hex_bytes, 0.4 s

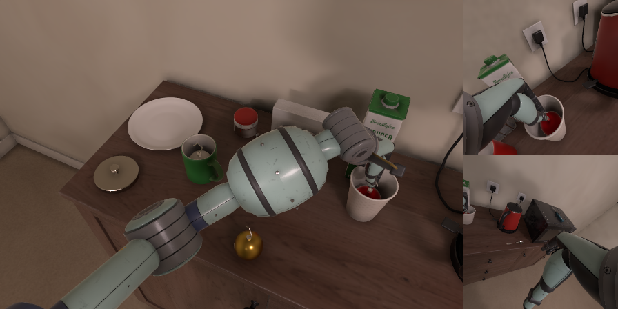R 197 301 -106, 0 100 0, 95 0 33, 96, tips 15 -12 123, 21 106 124, 4 106 125, -13 107 122. L 269 591 421, 13 99 -12, -64 -1 -77, 0, tips 15 -43 124, 17 -53 125, 6 -45 67, -10 -42 59. Camera 1561, -2 77 64, 100 2 0

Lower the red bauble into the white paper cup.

8008008008008008000008008008008008008008008008008008008007F7803844800800800FFF800800800800800800800800800800800800
